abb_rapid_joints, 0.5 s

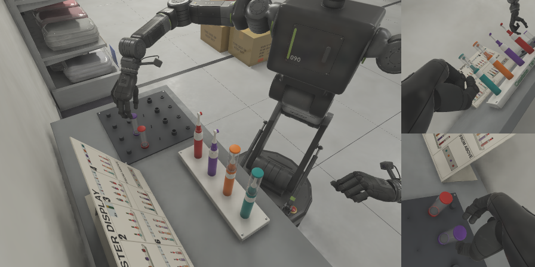R joints 53 79 -56 91 91 -49 -13, 485 -461 121, 0 0 -100, 94 33 0, 40, tips 15 19 124, 24 74 125, 7 74 125, -10 40 66, -21 39 59. L joints 13 83 -51 111 29 38 19, 387 249 118, 55 -57 -61, -25 59 -77, 0, tips 35 -65 102, 21 -42 64, 6 -40 64, -10 -38 59, -22 -37 55. Torso joints 275. Base. Camera 916 159 741, -57 -40 -72, -59 80 2
T_ROB_R: MoveAbsJ [53.2,79.2,-55.9,90.9,90.9,-48.6,-12.8], vmax, fine, tool0;
T_ROB_R: g_MoveTo 40.0;
T_ROB_R: Set_thumb [14.7,19.2,124.4];
T_ROB_R: Set_index [23.9,74.2,125.5];
T_ROB_R: Set_middle [6.5,74.1,125.1];
T_ROB_R: Set_ring [-9.9,40.4,65.7];
T_ROB_R: Set_little [-21.5,39.2,59.3];
T_ROB_L: MoveAbsJ [13.5,82.8,-50.9,110.9,29.3,38.5,18.8], vmax, fine, tool0;
T_ROB_L: g_MoveTo 0.0;
T_ROB_L: Set_thumb [34.7,-65.1,102.2];
T_ROB_L: Set_index [20.7,-42.2,63.7];
T_ROB_L: Set_middle [5.8,-39.8,64.2];
T_ROB_L: Set_ring [-9.9,-37.7,58.8];
T_ROB_L: Set_little [-22.1,-37.4,54.9];
Set_torso [275.1];
Set_base [0.0,0.0,0.0];

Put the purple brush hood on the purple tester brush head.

T_ROB_R: MoveAbsJ [55.2,78.8,-61.9,89.6,91.7,-44.5,-13.9], vmax, fine, tool0;
T_ROB_R: g_MoveTo 40.5;
T_ROB_R: Set_thumb [14.8,19.2,124.4];
T_ROB_R: Set_ring [-10.0,41.0,65.3];
T_ROB_R: Set_little [-21.3,39.2,59.3];
T_ROB_L: MoveAbsJ [13.5,83.1,-50.8,111.2,29.5,38.4,18.7], vmax, fine, tool0;
T_ROB_L: Set_thumb [34.7,-64.9,101.4];
T_ROB_L: Set_middle [5.8,-39.8,64.1];
T_ROB_L: Set_ring [-10.0,-37.7,58.7];
T_ROB_L: Set_little [-21.7,-37.1,54.9];
Set_torso [273.3];
Set_base [-0.1,0.0,0.0];
